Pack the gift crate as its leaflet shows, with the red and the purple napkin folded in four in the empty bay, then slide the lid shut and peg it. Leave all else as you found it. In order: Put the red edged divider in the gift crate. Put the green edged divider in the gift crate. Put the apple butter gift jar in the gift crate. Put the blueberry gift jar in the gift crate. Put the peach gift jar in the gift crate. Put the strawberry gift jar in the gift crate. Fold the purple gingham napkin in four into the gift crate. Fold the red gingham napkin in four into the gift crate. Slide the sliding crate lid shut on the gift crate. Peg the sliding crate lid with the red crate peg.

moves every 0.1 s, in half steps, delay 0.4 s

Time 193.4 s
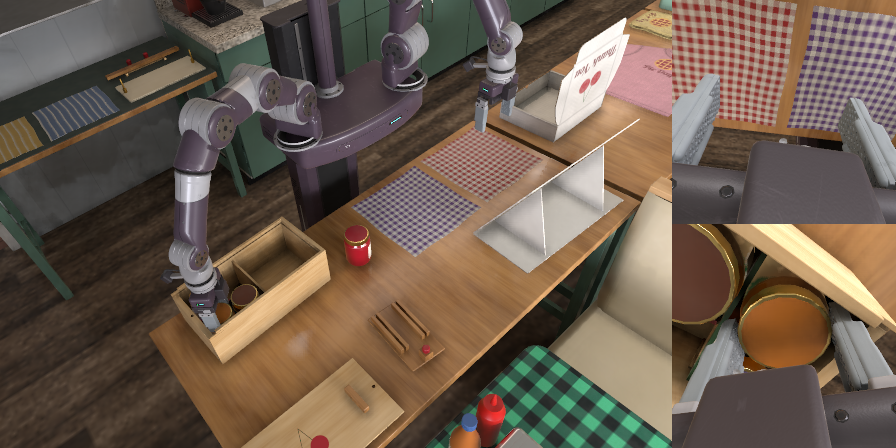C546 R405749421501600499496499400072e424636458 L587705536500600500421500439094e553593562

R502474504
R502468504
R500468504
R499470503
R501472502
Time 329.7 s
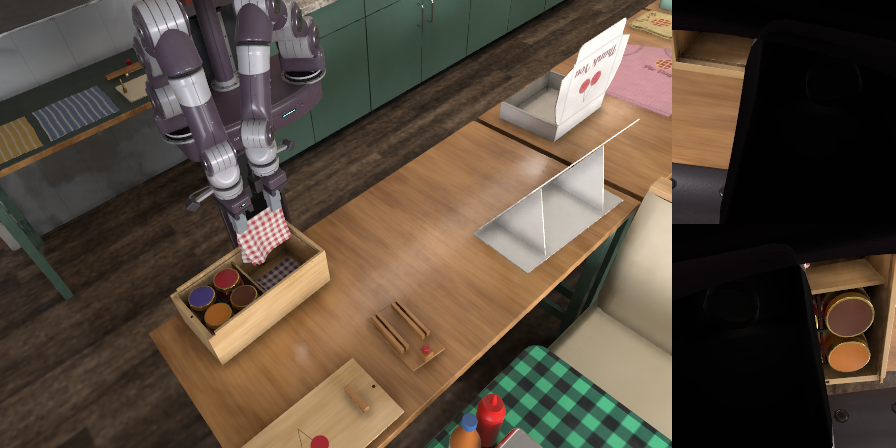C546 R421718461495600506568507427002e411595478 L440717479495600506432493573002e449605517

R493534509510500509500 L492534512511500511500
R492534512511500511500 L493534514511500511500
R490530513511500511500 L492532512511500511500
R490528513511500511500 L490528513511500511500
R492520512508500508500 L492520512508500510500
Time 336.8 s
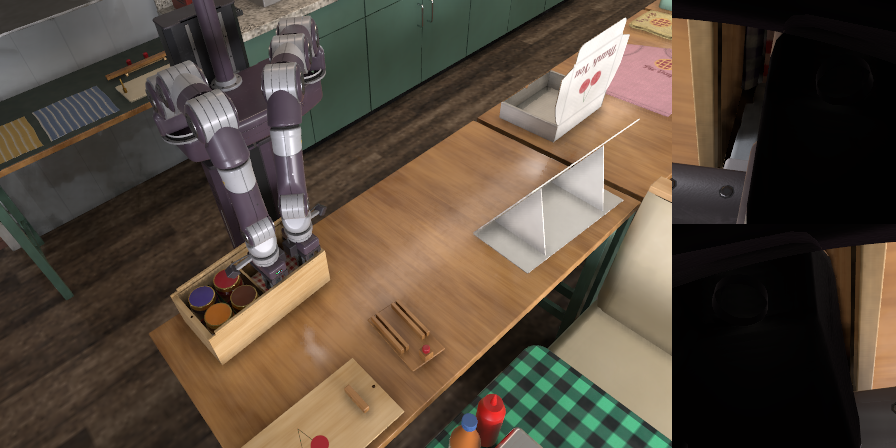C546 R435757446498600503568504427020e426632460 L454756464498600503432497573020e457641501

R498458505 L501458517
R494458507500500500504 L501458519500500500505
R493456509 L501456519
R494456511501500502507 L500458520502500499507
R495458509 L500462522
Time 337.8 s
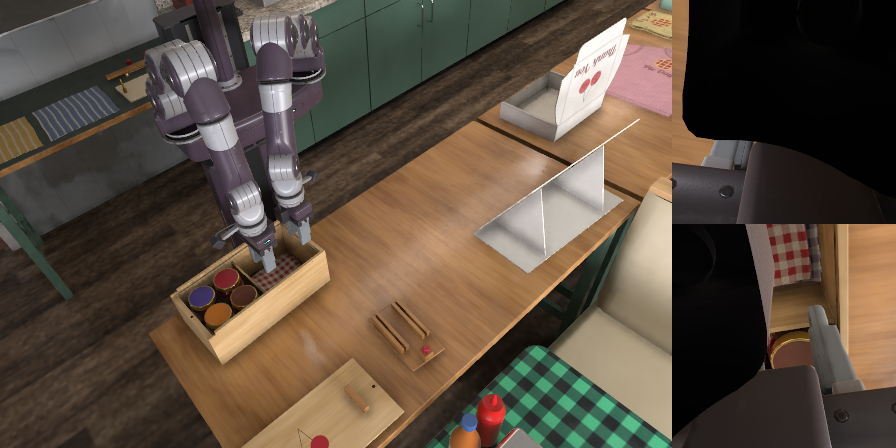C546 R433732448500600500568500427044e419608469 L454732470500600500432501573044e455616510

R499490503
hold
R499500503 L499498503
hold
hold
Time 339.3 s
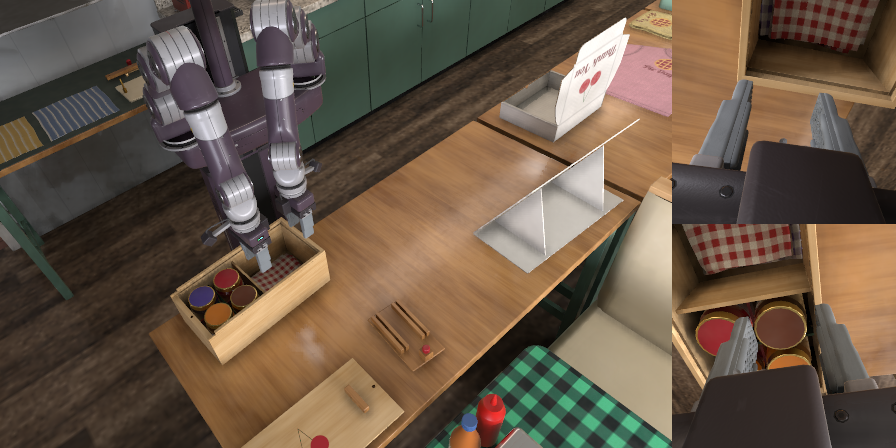C546 R433725435500600500568500427047e418603458 L457725461500600500432500573047e458610499

L500498506 B551464499
B548466500
B543470500
B537474500
B528480500
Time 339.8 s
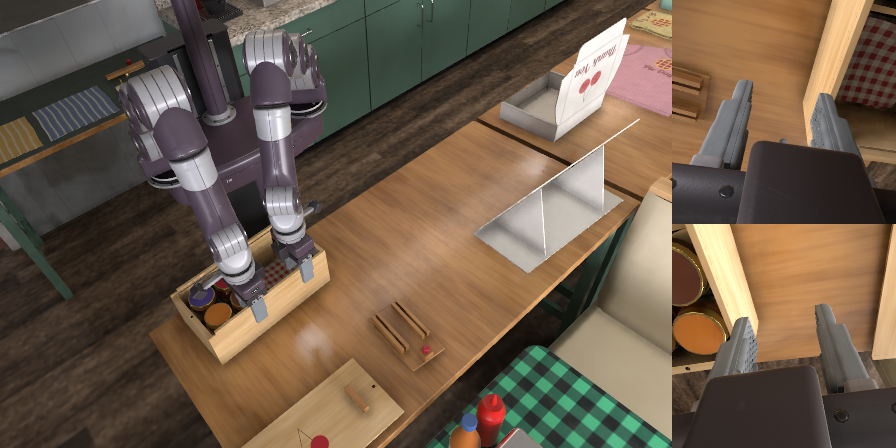C546 R434725400500600500568500427047e419603424 L458725426500600500432500573047e459610465

B519486500
B509493500
hold
hold
hold
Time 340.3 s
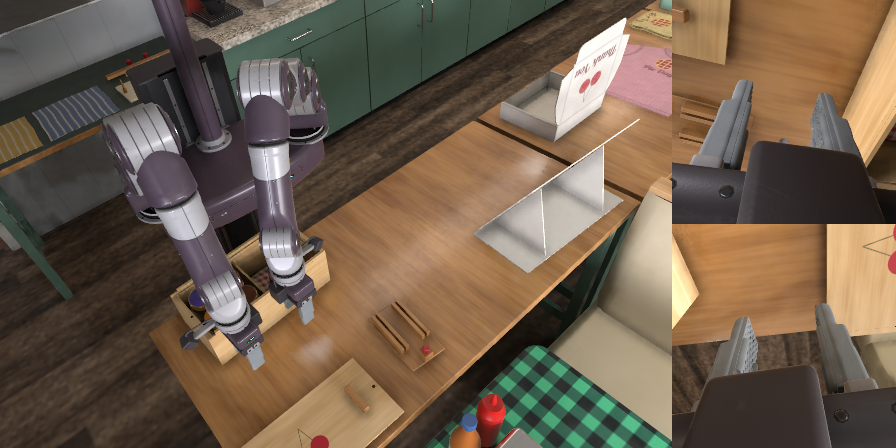C546 R434725378500600500568500427047e420603402 L459725403500600500432500573047e460609443

hold
hold
hold
hold
hold
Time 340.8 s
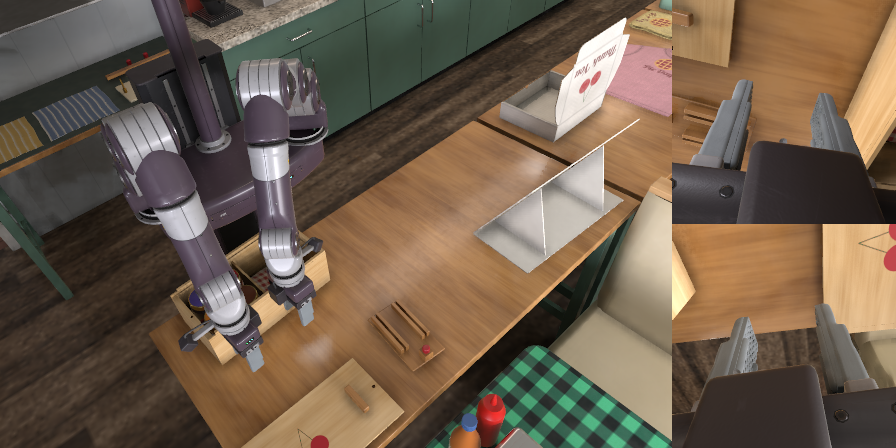C546 R434725378500600500568500427047e420603401 L459725403500600500432500573047e460610442

R506498504500494500500 L510500504
R513500501500486500503 L523502503500500500503
R523502499500478500500 L538504502
R530504500500472500497 L551506502500500500495
R533508501500470500500 L555508501
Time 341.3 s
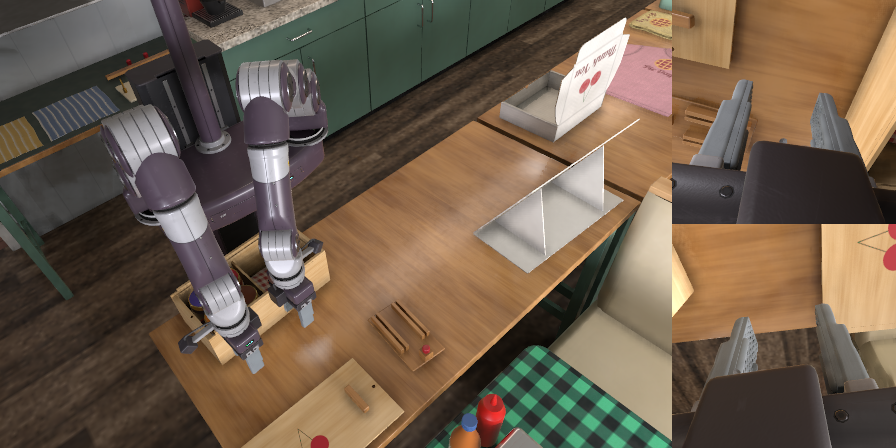C546 R435725378500600500570500428047e420603401 L459725403500600500432500573047e460610442

R536508502497470499500 L552506500
R538508503497468499500 L553508502
R538510503500468500500 L553510502
R539512501500470500500 L553510502
R539514499500470500503 L551512502499500498503
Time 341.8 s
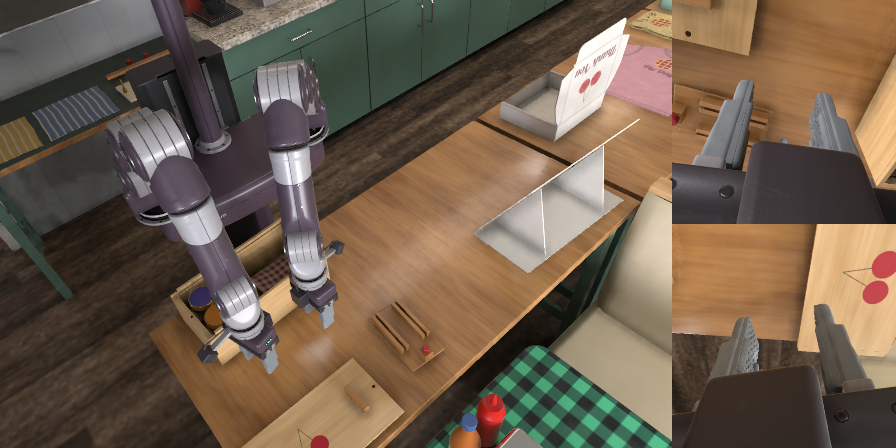C546 R442727377500600500584500446046e423606401 L471727402500600500432499573046e467611441

R536516498499468498500 L552512500
R534516499499468498495 L551510502500500500495
R532516499499470498500 L551510502
R533516501499470498496 L553512502
R535516501500470500500 L555516501
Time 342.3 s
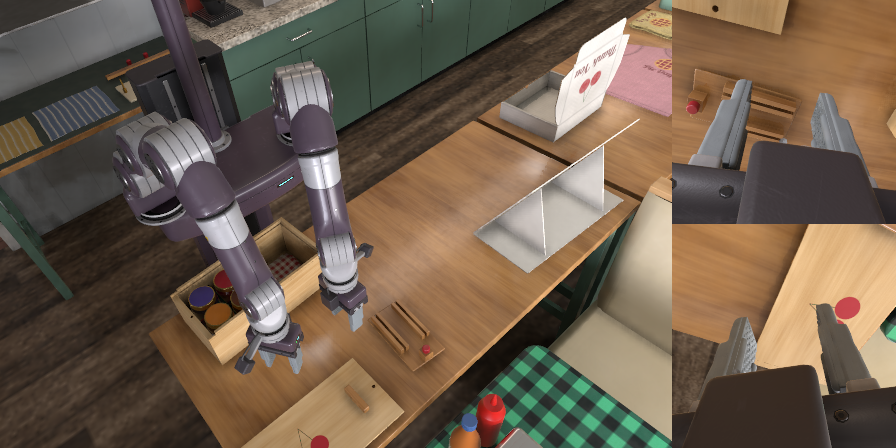C546 R454731376500600500597500477049e432612401 L487731402500600500432500573049e478616440

R536516498500470500500 L557518502
R539518499499470498500 L558518504
R540520498499470498500 L556518505499498498503
R540522498499468498500 L553518502
R539524499499468498500 L550520501499500498497
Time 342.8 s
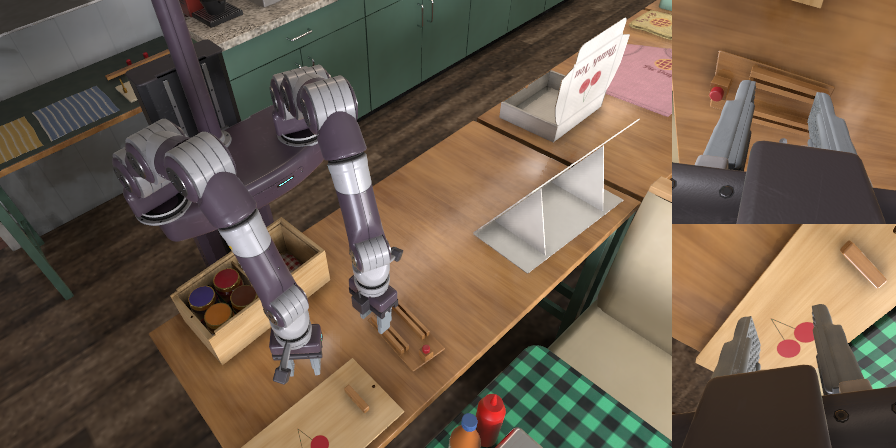C546 R462736376499600500600501503043e436618401 L500735402499600501432499573043e486620440

R539526499500470500500 L548522501
R540530498500470500503 L547526504
R539534499499470498500 L540528503
R535538501499470498496 L531530502
R529544501499472498500 L523534503
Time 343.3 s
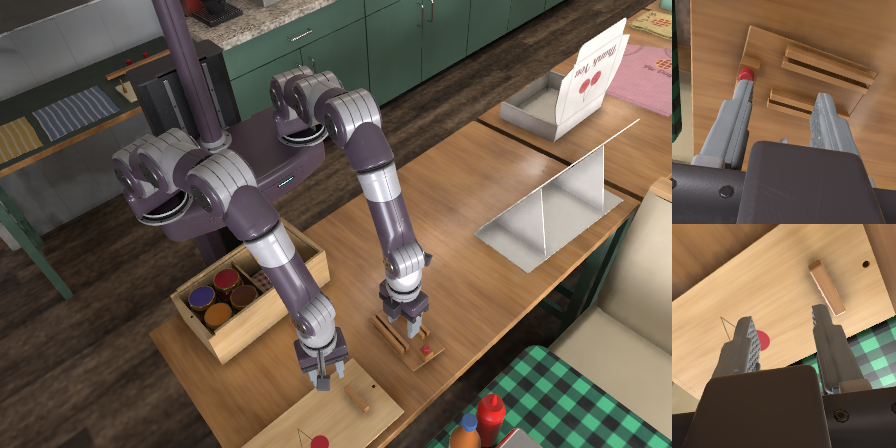C546 R475743375499600500593500536043e444629402 L517741402500600501432499573042e497630441

R522546501499474498500 L518538501
R515540500499482498500 L512532502499500498503
R508532499499490498500 L507522501
R502516499499496498500 L503508501498500501496
hold
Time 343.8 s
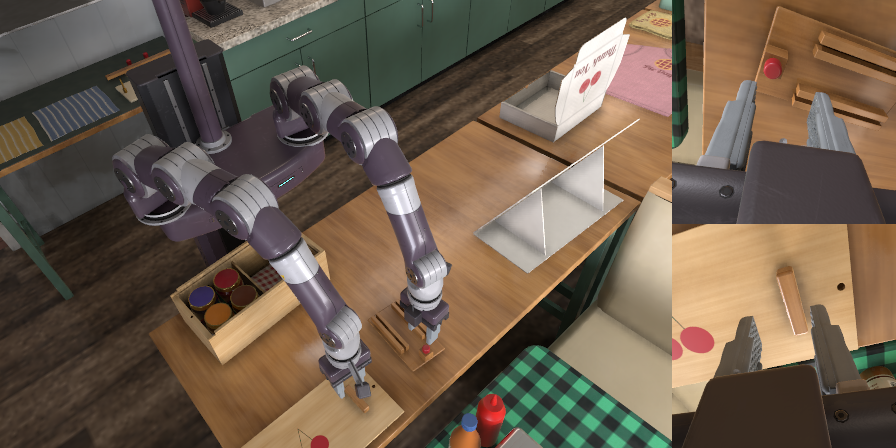C546 R484755374499600500580500560040e449644402 L526751402500600501432499573042e502641441

hold
hold
hold
hold
hold
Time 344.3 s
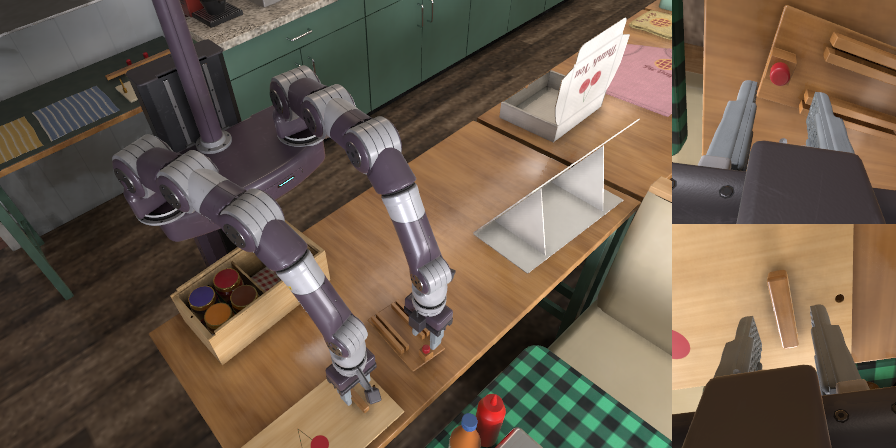C546 R486760374500600500577500564040e449649402 L527754402499600500432500573041e503644441

hold
R496498502 L498498501
hold
L496498502
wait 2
R498500501500500500503 L499502498500500500503
R498504501500500500497 L498506496
R501508502 L498514494499500498495
R501512502500500500494 L498518494499500498494
R500514500 L498518494
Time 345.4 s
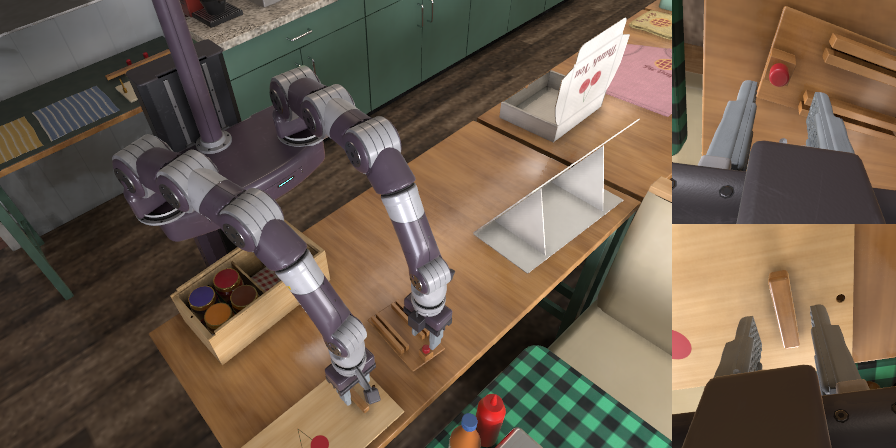C546 R485760374500600500577500564040e449649402 L527754402499600500432500573041e503644441

R500514500497500499496 L498518496500500500497
R500514500 L497520499
R498516501 L494520502
R496514502 L496518502
R496512502500500500497 L498516501499500498497
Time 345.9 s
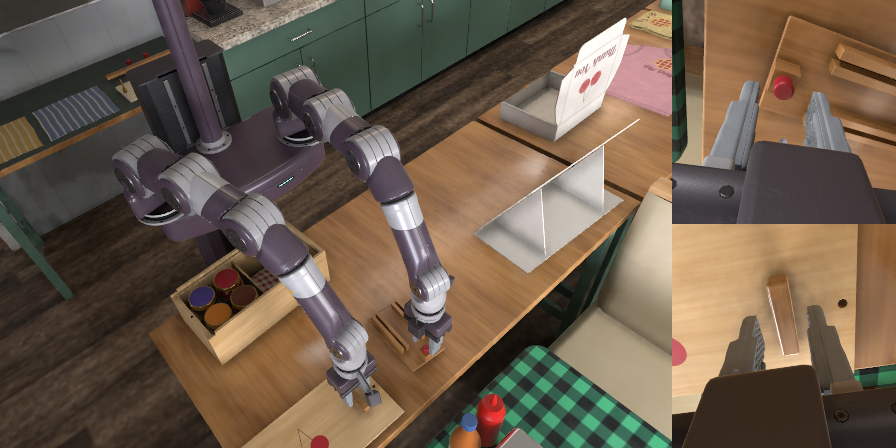C546 R486763374500600500577500564031e450653402 L527759400500600500432500573035e503650440

R500510500 L499512503
L499508503
R499500503 L501504502
hold
hold
